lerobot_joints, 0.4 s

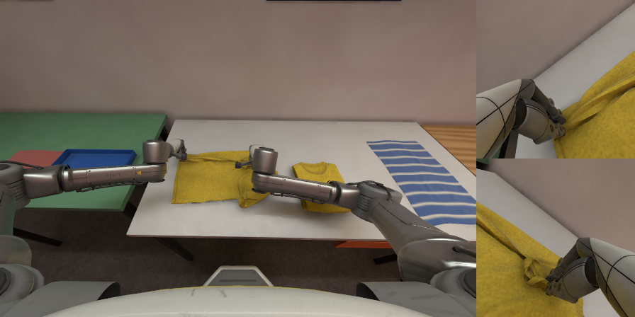R joints 40 33 -67 115 5 -86 81, 595 -68 859, 13 0 -99, 99 0 13, 1, tips 17 40 135, 25 56 136, 6 58 136, -12 52 132. L joints 46 63 -79 112 12 -56 89, 640 267 849, 13 0 -99, -99 0 -13, 0, tips 17 -41 135, 26 -56 136, 7 -57 137, -11 -52 132. Torso joints 757. Base. Head 0 50. Camera 132 1 1451, 64 0 -77, 0 -100 0
{"right_j1.pos": 39.8, "right_j2.pos": 33.4, "right_j3.pos": -67.4, "right_j4.pos": 114.5, "right_j5.pos": 5.0, "right_j6.pos": -86.0, "right_j7.pos": 80.7, "right_grip.pos": 1, "right_thumb_x.pos": 16.7, "right_thumb_y.pos": 39.9, "right_thumb_z.pos": 135.4, "right_index_x.pos": 24.9, "right_index_y.pos": 56.5, "right_index_z.pos": 136.4, "right_middle_x.pos": 6.1, "right_middle_y.pos": 57.7, "right_middle_z.pos": 136.0, "right_ring_x.pos": -11.6, "right_ring_y.pos": 51.7, "right_ring_z.pos": 131.7, "left_j1.pos": 46.3, "left_j2.pos": 62.8, "left_j3.pos": -78.6, "left_j4.pos": 112.1, "left_j5.pos": 12.3, "left_j6.pos": -55.5, "left_j7.pos": 88.9, "left_grip.pos": 0, "left_thumb_x.pos": 16.8, "left_thumb_y.pos": -40.8, "left_thumb_z.pos": 135.3, "left_index_x.pos": 25.7, "left_index_y.pos": -55.9, "left_index_z.pos": 136.2, "left_middle_x.pos": 6.7, "left_middle_y.pos": -56.5, "left_middle_z.pos": 137.3, "left_ring_x.pos": -11.1, "left_ring_y.pos": -51.7, "left_ring_z.pos": 131.6, "t1.pos": 756.7, "forward.pos": 0.0, "left.pos": 0.0, "turn_left.pos": 0.0, "pan.pos": 0.1, "tilt.pos": 50.1}

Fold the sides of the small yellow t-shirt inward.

{"right_j1.pos": 39.2, "right_j2.pos": 33.3, "right_j3.pos": -67.3, "right_j4.pos": 114.1, "right_j5.pos": 5.6, "right_j6.pos": -85.4, "right_j7.pos": 80.6, "right_grip.pos": 0, "right_thumb_x.pos": 19.6, "right_thumb_y.pos": 65.4, "right_thumb_z.pos": 125.7, "right_index_x.pos": 21.6, "right_index_y.pos": 41.0, "right_index_z.pos": 130.5, "right_middle_x.pos": 5.7, "right_middle_y.pos": 50.1, "right_middle_z.pos": 132.2, "right_ring_x.pos": -11.6, "right_ring_y.pos": 52.3, "right_ring_z.pos": 131.6, "left_j1.pos": 46.5, "left_j2.pos": 62.7, "left_j3.pos": -78.8, "left_j4.pos": 111.9, "left_j5.pos": 13.4, "left_j6.pos": -55.4, "left_j7.pos": 88.5, "left_grip.pos": 0, "left_thumb_x.pos": 19.7, "left_thumb_y.pos": -65.2, "left_thumb_z.pos": 125.6, "left_index_x.pos": 21.9, "left_index_y.pos": -41.8, "left_index_z.pos": 130.3, "left_middle_x.pos": 6.1, "left_middle_y.pos": -46.1, "left_middle_z.pos": 131.4, "left_ring_x.pos": -11.1, "left_ring_y.pos": -51.7, "left_ring_z.pos": 131.6, "t1.pos": 756.7, "forward.pos": 0.0, "left.pos": 0.0, "turn_left.pos": 0.0, "pan.pos": 0.1, "tilt.pos": 50.1}
